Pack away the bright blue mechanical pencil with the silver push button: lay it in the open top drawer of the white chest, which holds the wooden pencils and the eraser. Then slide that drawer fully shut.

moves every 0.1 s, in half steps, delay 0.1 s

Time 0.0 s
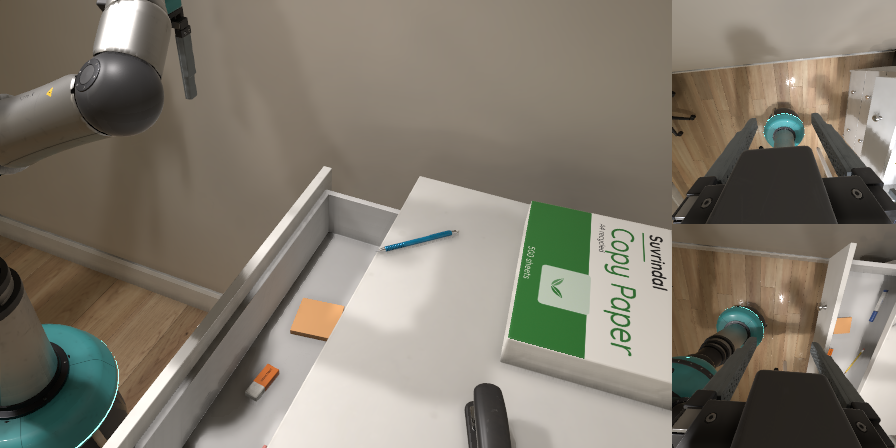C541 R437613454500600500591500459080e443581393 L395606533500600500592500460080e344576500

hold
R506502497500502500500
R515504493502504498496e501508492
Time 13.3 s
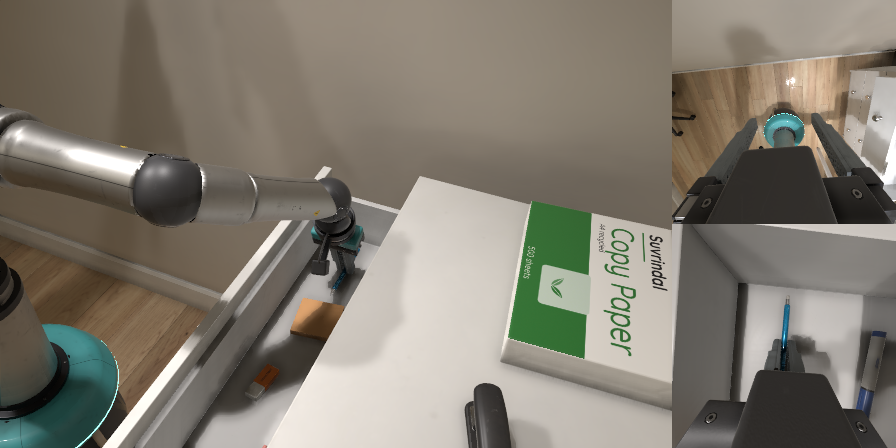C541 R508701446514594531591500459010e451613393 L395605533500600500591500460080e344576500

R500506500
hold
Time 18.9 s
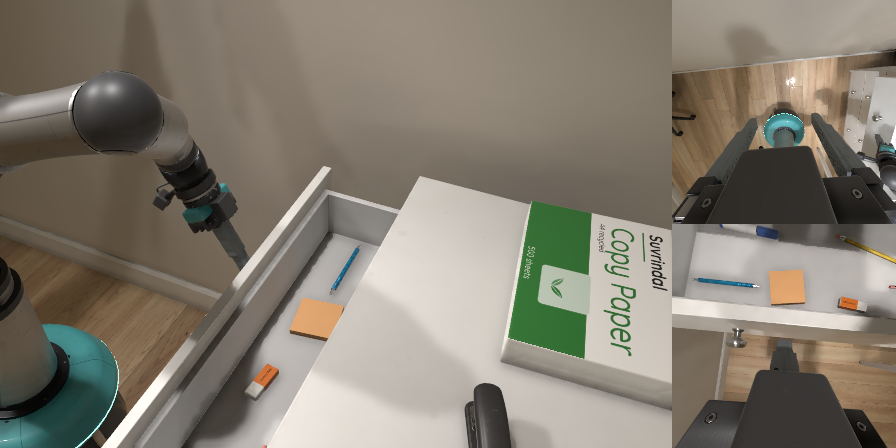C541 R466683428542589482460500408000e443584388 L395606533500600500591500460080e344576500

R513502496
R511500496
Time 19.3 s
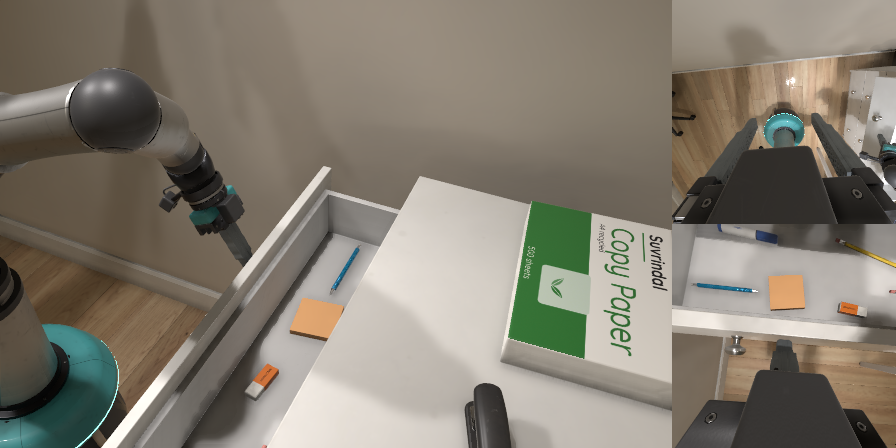C541 R468683427542589482460500408000e442583388 L395605533500600500591500460080e344576500

R515500493
R519498493
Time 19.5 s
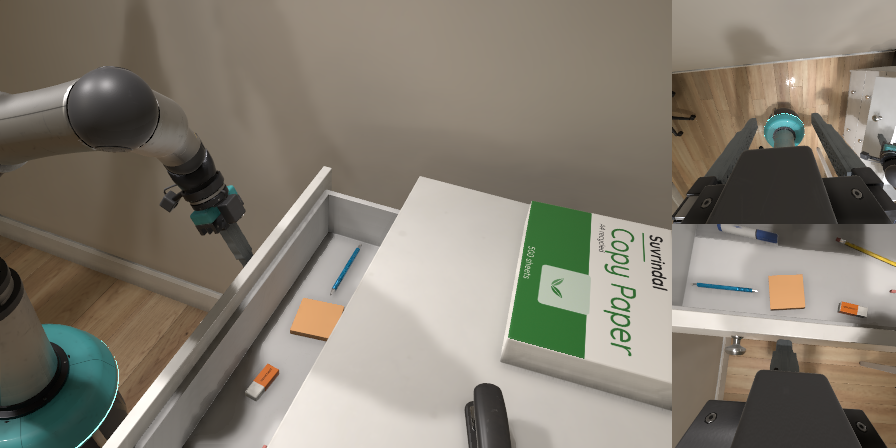C541 R469683426541589482460500408000e442583388 L395605533500600500591500460080e344576500

R521498490
R521496490499500496500
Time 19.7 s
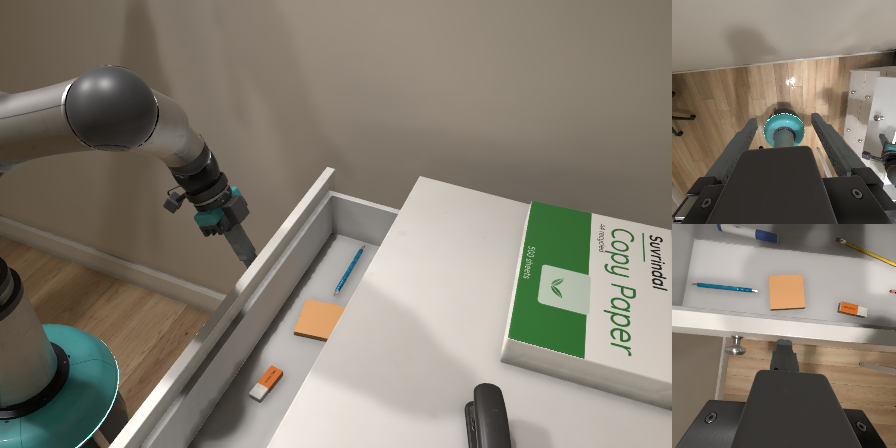C541 R471683426541589482460500408000e442582388 L395606533500600500591500460080e344576500

R525496489
R524496487497500496500
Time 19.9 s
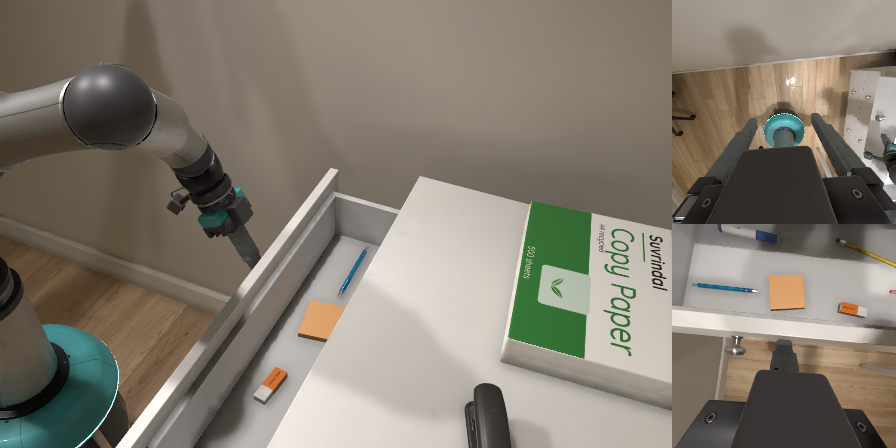C541 R472683425542589482460500408000e442582388 L395606533500600500591500460080e344576500

R528496485497500494500
R530496484
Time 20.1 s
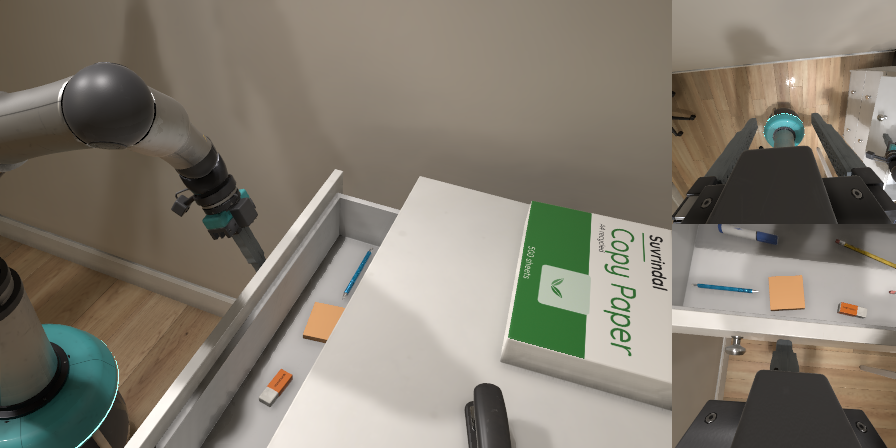C541 R475683424543589482460500408000e441582388 L395606533500600500591500460080e344576500

R532496484497502496500
R530496484497502494500
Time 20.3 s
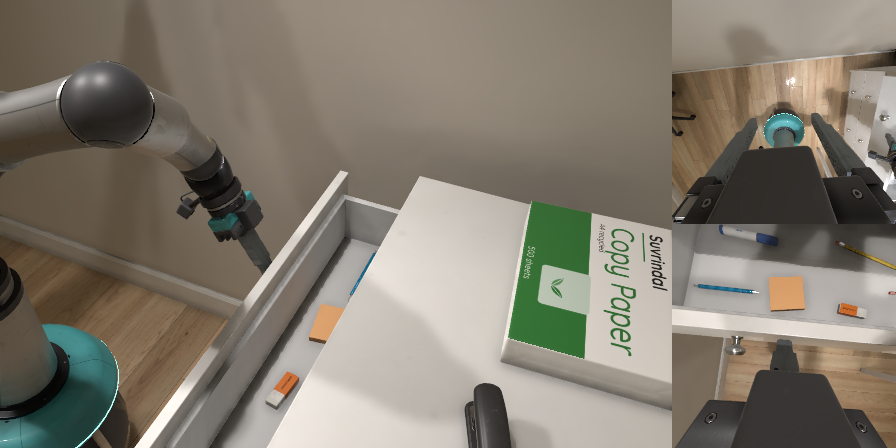C541 R478683422543588481460500408000e441581388 L395605533500600500591500460080e344576500

R530498484497500494500
R530500486
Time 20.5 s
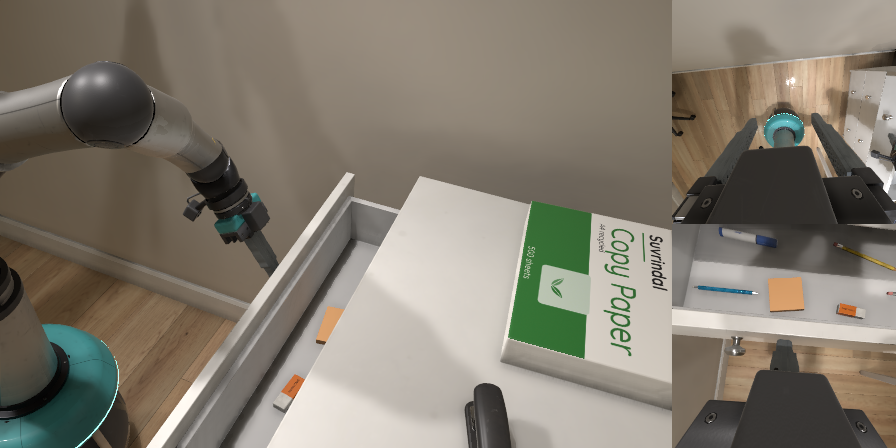C541 R480683421545587481460500408000e441581388 L395605533500600500591500460080e344576500

R532502486497500496500
R530502486497500494500
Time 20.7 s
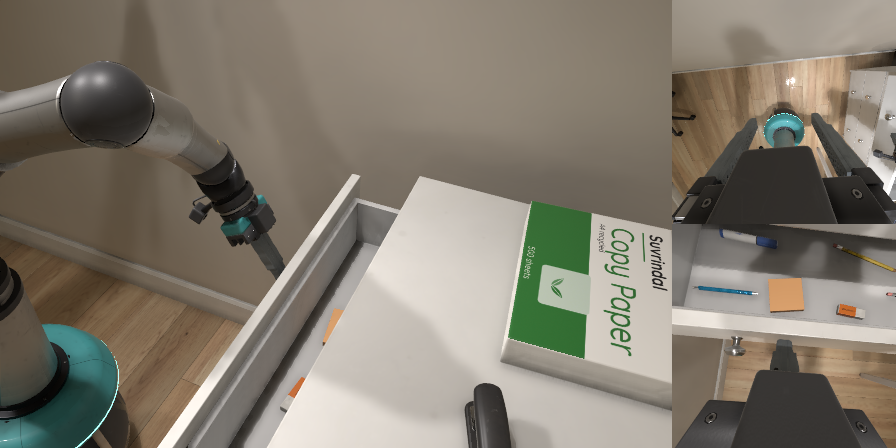C541 R484683420545587480460500408000e441582388 L395605533500600500591500460080e344576500

R528502487
R528502487
